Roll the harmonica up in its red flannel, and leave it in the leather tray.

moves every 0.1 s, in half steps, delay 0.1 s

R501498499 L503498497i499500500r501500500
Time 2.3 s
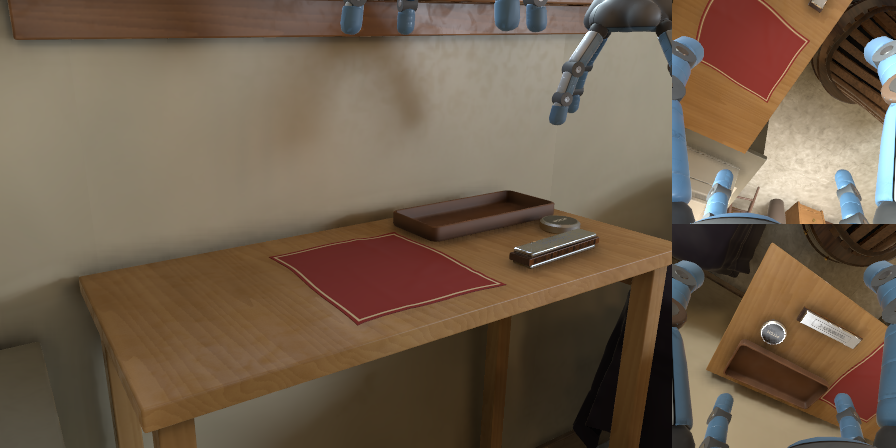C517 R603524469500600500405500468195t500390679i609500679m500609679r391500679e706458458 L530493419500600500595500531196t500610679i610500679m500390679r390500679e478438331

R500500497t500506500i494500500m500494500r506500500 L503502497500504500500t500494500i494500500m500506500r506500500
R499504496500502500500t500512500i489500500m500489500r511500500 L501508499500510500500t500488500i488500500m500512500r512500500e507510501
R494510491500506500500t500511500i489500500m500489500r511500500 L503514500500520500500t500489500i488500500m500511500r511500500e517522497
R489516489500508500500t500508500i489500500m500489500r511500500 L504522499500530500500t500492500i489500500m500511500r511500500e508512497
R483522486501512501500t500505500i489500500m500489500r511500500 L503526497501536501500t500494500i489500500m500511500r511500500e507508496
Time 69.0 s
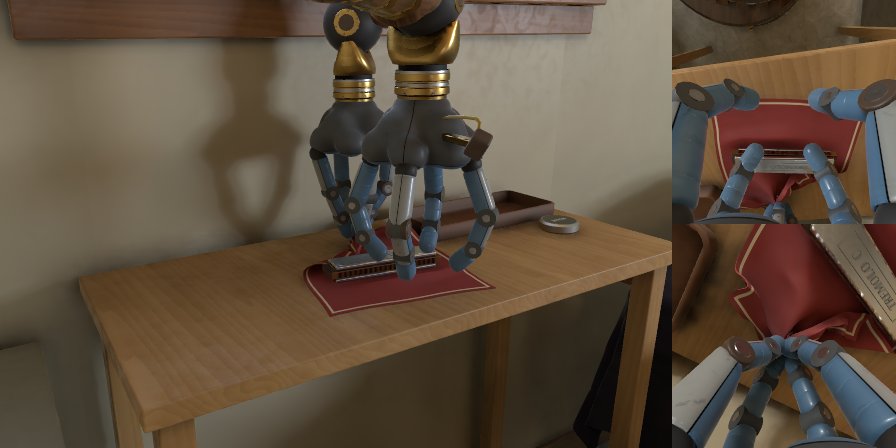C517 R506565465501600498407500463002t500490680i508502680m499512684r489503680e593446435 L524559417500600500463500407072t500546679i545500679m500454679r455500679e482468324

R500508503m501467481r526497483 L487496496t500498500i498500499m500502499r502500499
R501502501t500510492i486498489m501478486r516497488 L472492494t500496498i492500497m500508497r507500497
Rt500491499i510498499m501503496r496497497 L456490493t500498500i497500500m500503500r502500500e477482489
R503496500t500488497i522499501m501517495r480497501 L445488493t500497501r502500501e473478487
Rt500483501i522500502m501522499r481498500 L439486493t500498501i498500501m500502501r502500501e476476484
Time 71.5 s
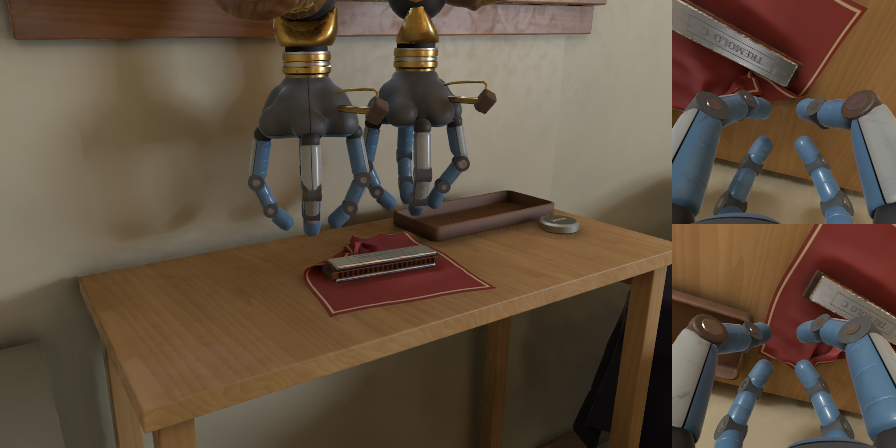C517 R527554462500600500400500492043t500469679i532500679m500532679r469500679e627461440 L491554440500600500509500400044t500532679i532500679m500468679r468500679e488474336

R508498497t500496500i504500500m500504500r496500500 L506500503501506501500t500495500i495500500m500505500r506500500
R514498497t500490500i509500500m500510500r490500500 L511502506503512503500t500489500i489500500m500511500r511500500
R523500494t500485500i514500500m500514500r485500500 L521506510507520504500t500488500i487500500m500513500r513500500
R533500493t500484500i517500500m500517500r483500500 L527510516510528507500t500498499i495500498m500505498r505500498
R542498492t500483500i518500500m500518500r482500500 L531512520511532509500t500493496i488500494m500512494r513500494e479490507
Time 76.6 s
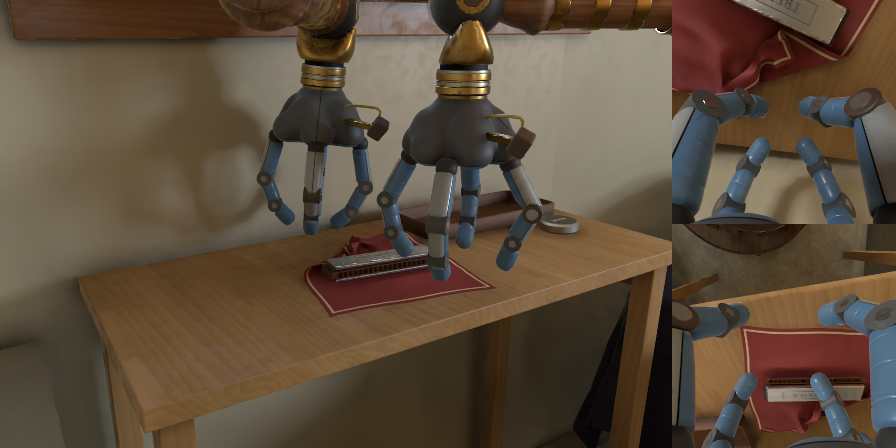C517 R536559420499600499408499540099t500440679i559500679m500559679r441500679e639480410 L492558456488599502496502400050t500535679i535500679m500465679r465500679e486474352

R523500503 L558508482501526524500
L550518485500520520500
L533528490500512511500
R500494506 L523534494
L513530496
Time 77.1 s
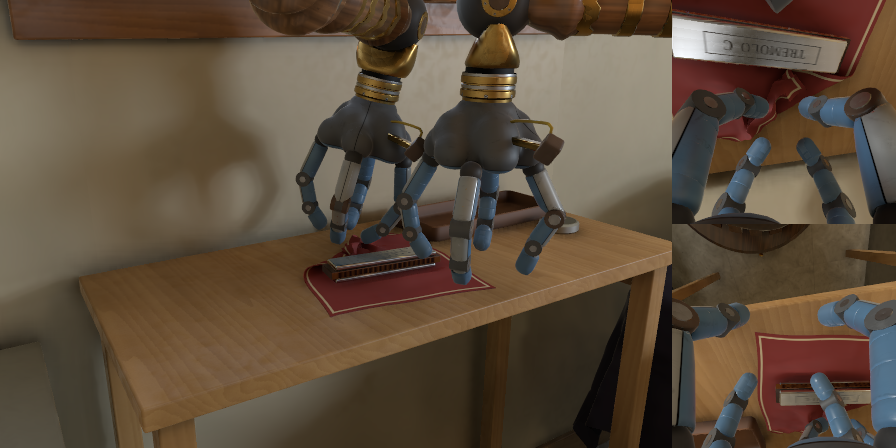C517 R540560419497600501408497539099t500440679i559500679m500559679r441500679e645483400 L503563453478598502476497403050t500535679i535500679m500465679r465500679e486474354

L507524496e518510490
Rm500501500 L501518496e520510483
L494512497516498518500e516508479
Rm499502500 L483508497517500520500
L473508499516502518500
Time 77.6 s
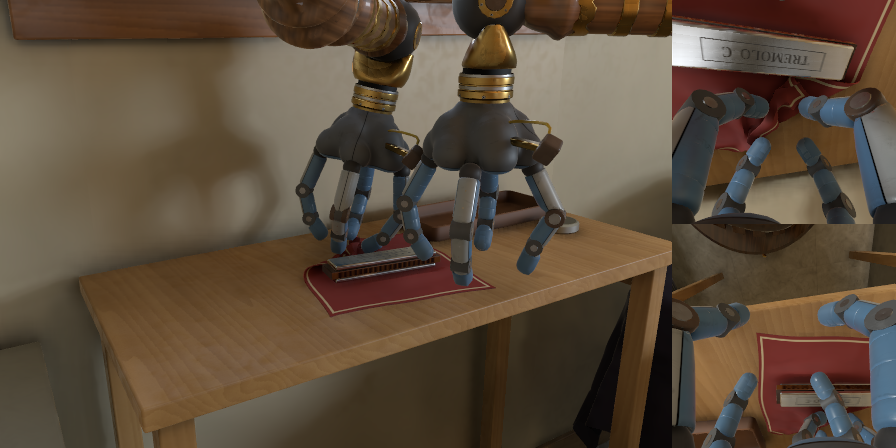C517 R541560419499600501408499539099t500440679i559500679m501558679r441500679e644483402 L502565453479598501476495403050t500535679i535500679m500465679r465500679e490476354

Rm499503499 L466506500516504516500
Rm499503499 L463504503514506511500
L463500506511506509500
Rm500499500 L465496510506506506500
L469496511503508503500
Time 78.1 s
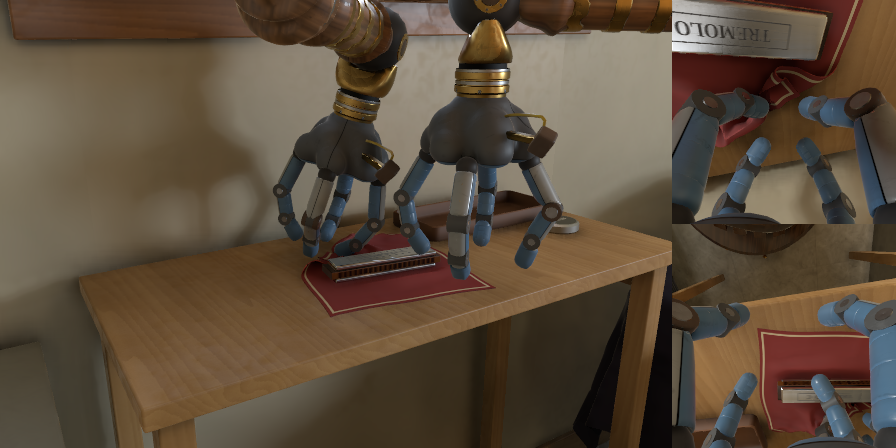C517 R540559421500600500408500540101t500440679i559500679m500561678r441500679e643482404 L492566454473596507472499404050t500535679i535500679m500465679r465500679e486474351

L467498513501508501500e477488506
L466498514501508501500e477488508
L469498517503508500500e482490510
L472498517501508499500
L475498514500508500500
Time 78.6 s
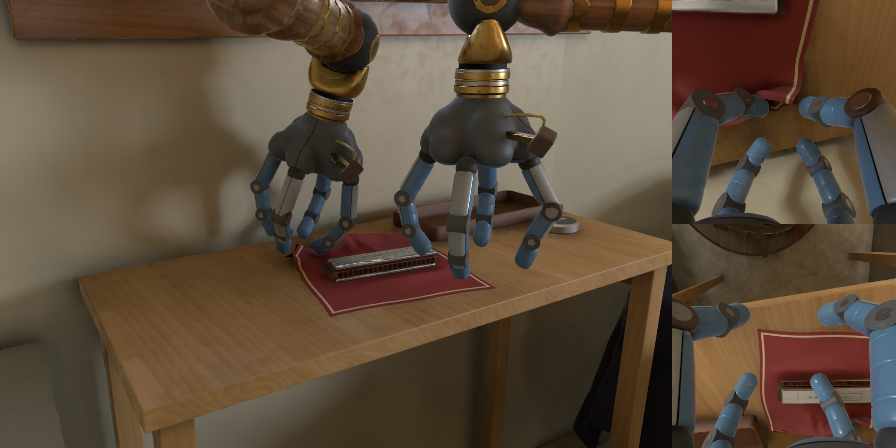C517 R540559421500600500408500540100t500440679i559500679m500560678r441500679e643483404 L483566458473596510465500407050t500535679i535500679m500465679r465500679e480472353

L483496511
L490494507501504501500
L496488501
L501480496501500499500t500497500i497500500m500502500r502500500
L504468493500492494500t500497499i496500499m500504499r504500499
